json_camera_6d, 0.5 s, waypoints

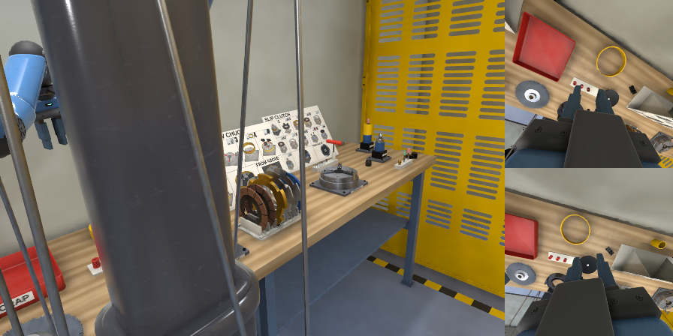R -466 -154 1040, 2 93 37, 40 -35 85, 30. L -543 -71 865, 2 91 42, 49 -38 78, 30. Base. Camera 533, -7 -94 -33
{"right": {"position": [-0.466, -0.154, 1.040], "rotation": [-0.918, -0.127, 0.376, 0.396, -0.347, 0.850], "gripper": 0.030}, "left": {"position": [-0.543, -0.071, 0.865], "rotation": [-0.869, -0.195, 0.455, 0.494, -0.376, 0.784], "gripper": 0.030}, "base": [0.000, 0.000, 0.000]}

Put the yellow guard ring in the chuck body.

{"right": {"position": [-0.476, -0.161, 1.062], "rotation": [-0.906, -0.080, 0.416, 0.418, -0.324, 0.849], "gripper": 0.030}, "left": {"position": [-0.542, -0.111, 0.926], "rotation": [-0.906, -0.078, 0.416, 0.417, -0.325, 0.849], "gripper": 0.030}, "base": [0.000, 0.000, 0.000]}
